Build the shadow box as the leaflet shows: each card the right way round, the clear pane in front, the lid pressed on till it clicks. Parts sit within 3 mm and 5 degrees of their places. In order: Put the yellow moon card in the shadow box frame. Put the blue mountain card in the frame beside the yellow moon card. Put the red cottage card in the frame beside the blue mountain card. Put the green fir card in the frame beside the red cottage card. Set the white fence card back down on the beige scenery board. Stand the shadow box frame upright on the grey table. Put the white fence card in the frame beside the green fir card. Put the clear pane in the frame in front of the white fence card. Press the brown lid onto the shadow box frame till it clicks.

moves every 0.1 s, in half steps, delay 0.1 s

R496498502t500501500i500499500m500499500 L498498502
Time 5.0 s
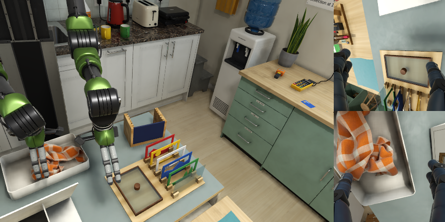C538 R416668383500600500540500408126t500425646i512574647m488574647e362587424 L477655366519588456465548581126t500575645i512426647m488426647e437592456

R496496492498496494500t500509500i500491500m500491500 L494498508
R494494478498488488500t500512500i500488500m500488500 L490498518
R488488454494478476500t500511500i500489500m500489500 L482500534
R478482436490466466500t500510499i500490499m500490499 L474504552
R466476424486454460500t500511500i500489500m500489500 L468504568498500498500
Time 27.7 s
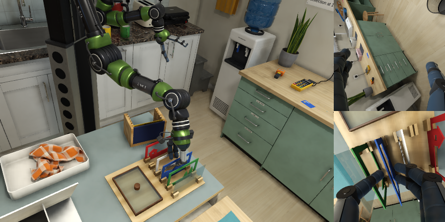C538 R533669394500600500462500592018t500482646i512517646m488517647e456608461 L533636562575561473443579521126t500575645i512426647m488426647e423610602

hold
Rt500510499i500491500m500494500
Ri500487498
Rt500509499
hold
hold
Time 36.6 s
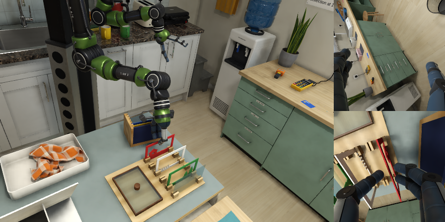C538 R516667417500600500462500592017t500482646i512517646m488517646e435616478 L533636562575561473443579521126t500575645i512426647m488426647e423610602

hold
hold
R498500502
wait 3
Rt500511499i500491500m500495500
Ri500488498
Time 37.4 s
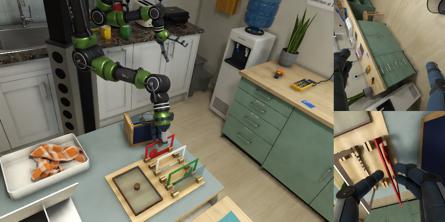C538 R516670417500600500461500592017t500482646i512517646m488517646e435616478 L533636562575561473443579521126t500575645i512426647m488426647e423610602

Rt500509499
hold
Ri500497499m500498500
Rt500502499i500495498m500497500
Rt500504499i500493497
Ri500492497m500496500
Rt500505499i500492497
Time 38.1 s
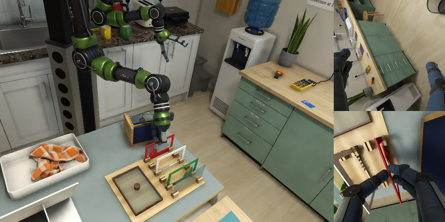C538 R516670417500600500461500592000t500491645i512505645m488511647e435616478 L533636562575561473443579521126t500575645i512426647m488426647e423610602

Rt500506498i500492496
Rt500508498m500498499
hold
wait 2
R498480500
R498458500
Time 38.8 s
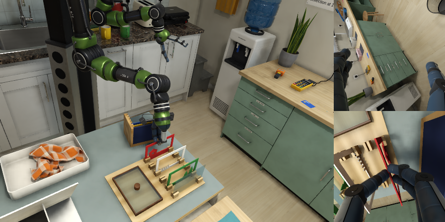C538 R516670417500600500461500592000t500492646i512505645m488511647e435616478 L533636562575561473443579521126t500575645i512426647m488426647e423610602

R496426504
R492404510500502500500
R482388528502504502500
R472386546504508502500
R460394566504514502500
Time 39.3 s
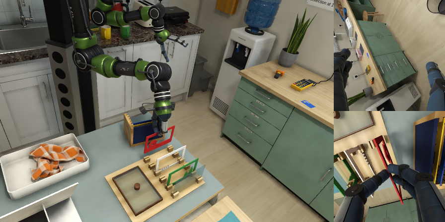C538 R515655419500600500462500593000t500492646i512505645m488512647e435616478 L533636562575561473443579521126t500575645i512426647m488426647e423610602

R452410582504518502500
R448430588502520500500
R448450590500522498500
R446470590500520492500
R446488588502518488500
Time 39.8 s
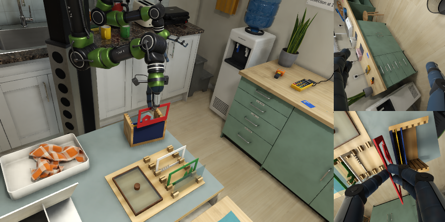C538 R506638434500600502473498596000t500492646i512505645m488512647e429617482 L533636562575561473443579521126t500575645i512426647m488426647e423610602

R452508568504512488500
R466520542504508492500
R480520520
hold
hold
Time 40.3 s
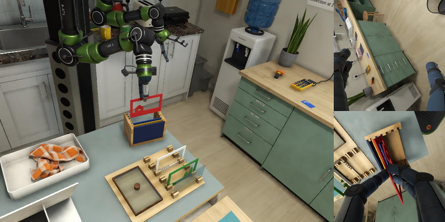C538 R498638447507600503482499598000t500492646i512505645m488512647e416617488 L533636563575561473443579521126t500575645i512426647m488426647e424610602

hold
hold
hold
R498504500498502496500
R498508498496502494500
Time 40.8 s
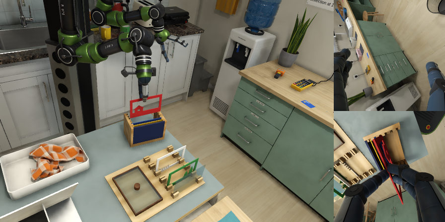C538 R497639447507600503482498598000t500492646i512505645m488512647e415617488 L533636562575561473443579521126t500575645i512426647m488426647e423610602

R500510498496502492500
R500510498
R500510498
R496512500
R494512500
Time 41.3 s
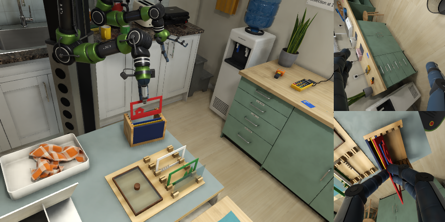C538 R498641446511599501483501599000t500492646i512505645m488512647e412616489 L533636562575561473443579521126t500575645i512426647m488426647e423610602

R492510498
R492510498
R494510498498500500500
R500514500498500502500
R506520502496500504500
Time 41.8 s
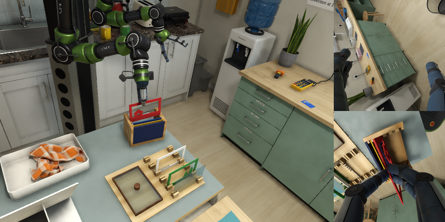C538 R497644446511599501483501599000t500492646i512505645m488512647e411616489 L533636562575561473443579521126t500575645i512426647m488426647e423610602

R508528504498500506500
R508538504496500506500
R504550504498500506500
R500558504498500504500
R498562504
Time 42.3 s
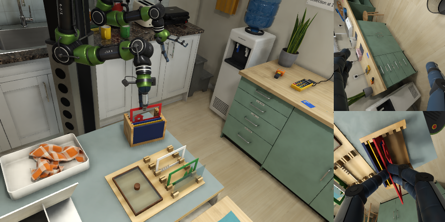C538 R498651446507600499483502598000t500492646i512505645m488512647e411616489 L533636562575561473443579521126t500575645i512426647m488426647e423610602

R498560502
R500550502
R500538502
R500522502
hold
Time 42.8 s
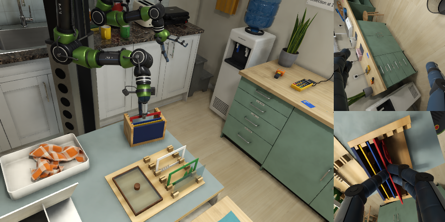C538 R498662447506600498483503598000t500492646i512505644m488512647e410616489 L533636562575561473443579521126t500575645i512426647m488426647e423610602

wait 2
R498500500t500500499i500499500m500500499
Ri500499500m500500499
R500488498t500499500i500501500m500501500
R504476492t500499500i500502499m500502500
R520472476500500502500t500497500i500503499m500504500
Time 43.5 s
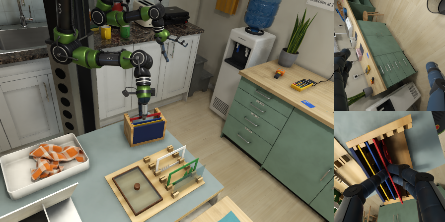C538 R498662447506600498483503598001t500491646i512506645m488513647e410616489 L533636562575561473443579521126t500575645i512426647m488426647e423610602

R540478458498498502500t500496500i500504500m500505500
R564480434498498502500t500491500i500510501m500507500
R580480418498496504500i500512502m500506500
R586478404498494504500t500495499i500511501m500505499
R582478396498490506500i500505501
